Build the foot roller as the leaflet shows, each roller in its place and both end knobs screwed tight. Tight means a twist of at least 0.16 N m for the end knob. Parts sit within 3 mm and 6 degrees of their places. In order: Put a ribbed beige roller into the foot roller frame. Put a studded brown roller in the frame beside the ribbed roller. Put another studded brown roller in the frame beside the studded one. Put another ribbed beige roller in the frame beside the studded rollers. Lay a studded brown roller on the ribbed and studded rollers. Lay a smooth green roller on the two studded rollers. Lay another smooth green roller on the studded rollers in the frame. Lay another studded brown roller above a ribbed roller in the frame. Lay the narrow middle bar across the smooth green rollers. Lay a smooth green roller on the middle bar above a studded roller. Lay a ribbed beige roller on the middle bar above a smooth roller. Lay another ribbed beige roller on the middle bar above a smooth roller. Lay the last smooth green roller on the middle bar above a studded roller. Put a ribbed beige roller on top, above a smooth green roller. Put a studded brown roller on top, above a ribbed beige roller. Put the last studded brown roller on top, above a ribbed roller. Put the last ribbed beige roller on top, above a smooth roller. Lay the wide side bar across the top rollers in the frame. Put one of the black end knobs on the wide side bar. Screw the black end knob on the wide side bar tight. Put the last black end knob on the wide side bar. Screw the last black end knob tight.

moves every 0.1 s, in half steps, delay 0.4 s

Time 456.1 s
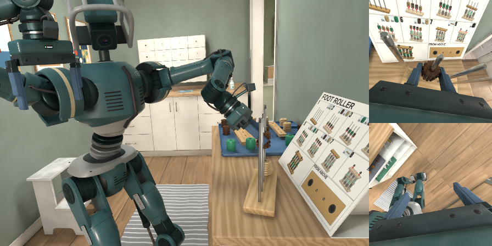C515 R426520383500600498443499418110e354484381 L557565428569568474464500407041e537506512

L501550498
L501550498
L500550500
L500542500
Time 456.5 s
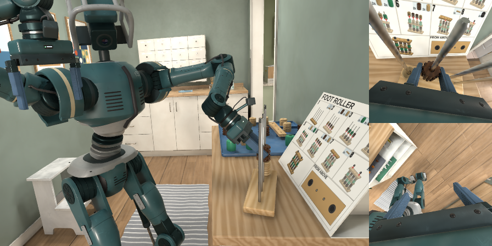C515 R426520383500600498443499418110e354484381 L557576428569568474464500407041e537512510

L501534498e498514490
L500524500
L502516501
hold
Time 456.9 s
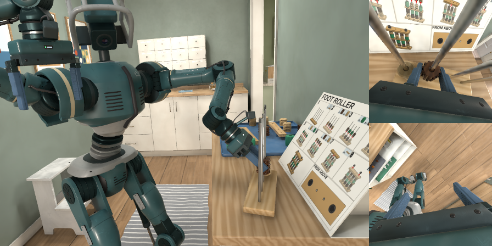C515 R426520383500600498443499418110e354484381 L557587428569568474465500406041e537520507

hold
hold
L500500500500500500515
L500500500500500500507
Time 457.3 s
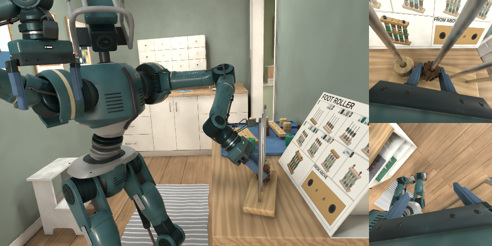C515 R426520383500600498443499418110e354485381 L557592428569568474464500407041e537521506

hold
hold
L496500502
L489496504
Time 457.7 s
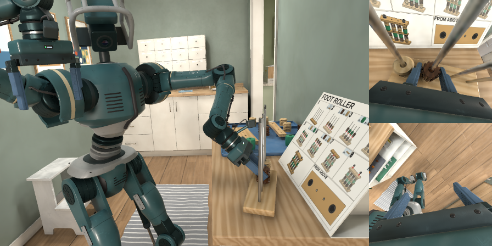C515 R426520383500600498443499418110e354485381 L557592428569568474464500407048e537521506

L479490506
L470482511
L461478514
L456476518
L463482513
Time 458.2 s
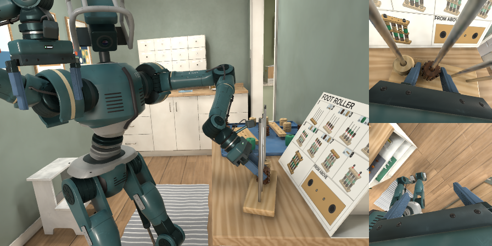C515 R426520383500600498443499418110e354485381 L556591429569568474464500407048e537520507

L481490507
L496498502
hold
hold
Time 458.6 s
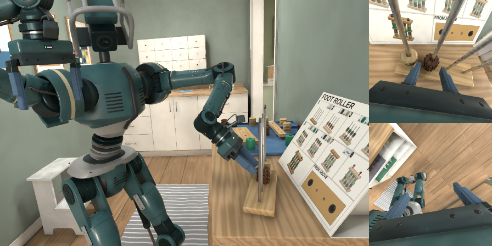C515 R426520383500600498443499418110e354485381 L547587432569568473464500407048e537518508

L499488517500500500515
L499476536e506476534
L502464562500504500500e508466565
L509462582500506500500e507468593
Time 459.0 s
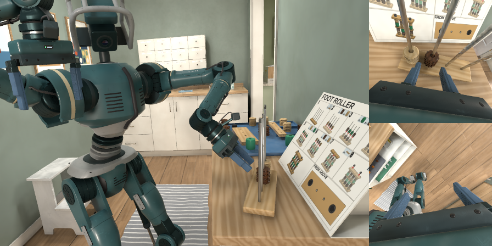C515 R426520383500600498443499418110e354485381 L546586432569568474464500407048e537518508

L516464592500508500500e502474618
L520468596500510500500e491482631
L525474597502514501500e477492641
L529478598502514501500e464502650
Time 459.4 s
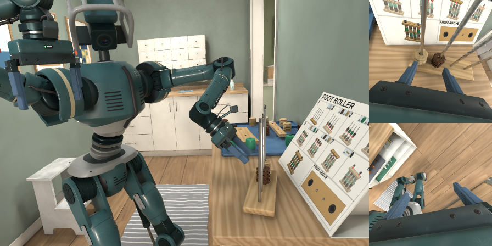C515 R426520383500600498443499418110e354484381 L547580444568568472462500407063e539512521

L529486596500514500500e451524647
L525492595500516500500e433546650
L527492594500516500500e416556641
L529492596500516500500
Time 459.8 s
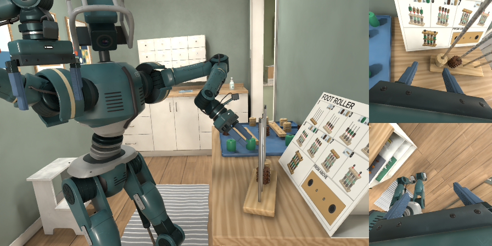C515 R426520383500600498443499418110e354484381 L552574464565568466454500411063e535510550

L533494597500516500500
L533496594501516498500
L534496592501518498500
L533498594500518500500
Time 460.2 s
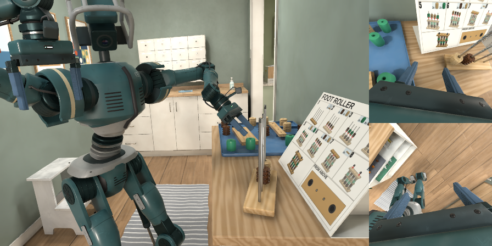C515 R426520383500600499443499418110e354484381 L557572481561568459445499416063e524518573

L535498595500518500500
L536498594501518498500
L536498594501518498500e449518517
L537500595500518500500e463520510
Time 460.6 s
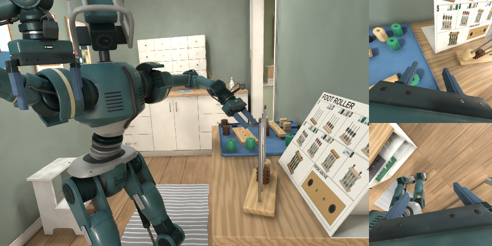C515 R426520383500600499443499418110e354484381 L565571503555568451434499425063e498530595

L537502592500518500500e478518505
L536506594500518500500e487514502
L533504591501518498500e498512499
L532502593501518498500e505510497
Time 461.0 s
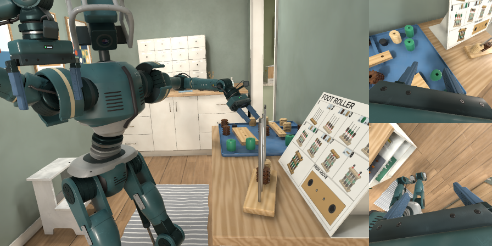C515 R426520383500600498443499418110e354484381 L572571521550568446426500432063e488532599

L534504592500516500500e519506493
L537510589500516500500e533498489
L541516588503518500500e547490485
L541524585503518500500
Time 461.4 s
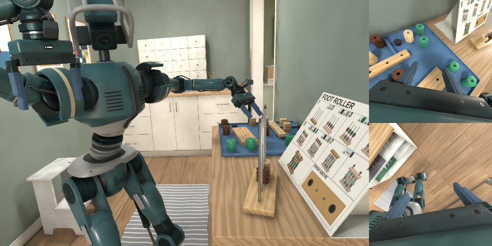C515 R426520383500600498443499418110e354484381 L580571543541567439417500444063e486536599

L540534573500514500500
L540536558500510500500e570456467
L528538535501506498500e558458468
L518534513
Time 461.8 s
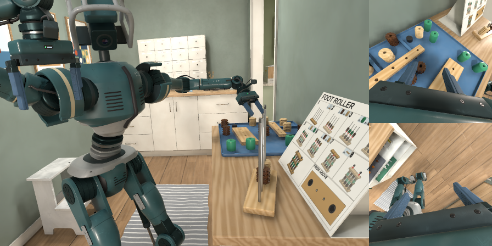C515 R426520383500600498443499418110e354484381 L587574559534568435412500453063e491535597

L507520504501500498500
hold
hold
hold
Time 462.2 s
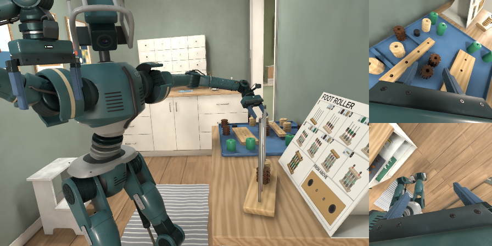C515 R426520383500600498443499418110e354484381 L594582569529567432408500460063e507527590

L501508498500500500503
L501520496
L502530494500500500495
L504536493
L504538493
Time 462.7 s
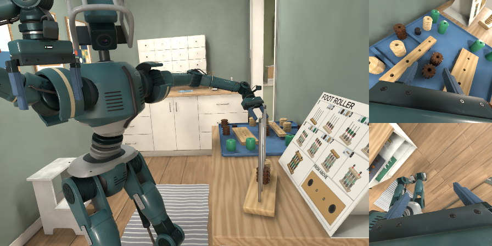C515 R426520383500600498443499418110e354484381 L595583569530568432408500460063e507526589

L504534493e517504486
L504528495
L501520496
L501514496
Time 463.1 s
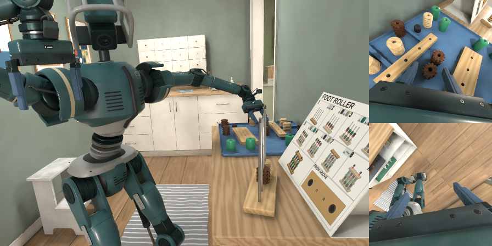C515 R426520383500600498443499418110e354484381 L595588568530567432408500460060e510526587

L500510497
hold
hold
L500500500500500500460
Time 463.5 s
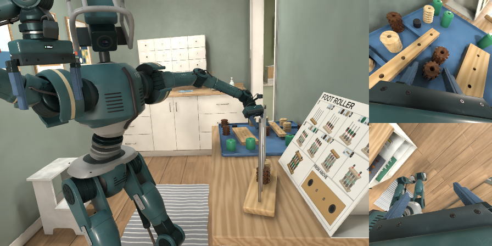C515 R426520383500600498443499418110e354485381 L596595567530567432408500460060e514526584

L500500500500500500460
L500500500502500501460
L500500500500500500460
L500500500500500500490
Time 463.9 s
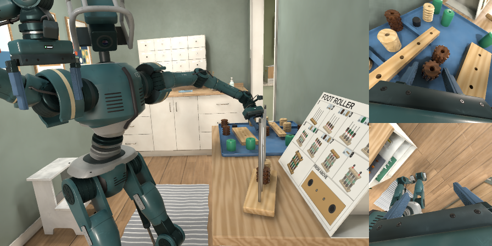C515 R426520383500600498443499418110e354485381 L596596566530567432408500460060e514526584

L500500500500500500490
L500500500500500500490
hold
hold
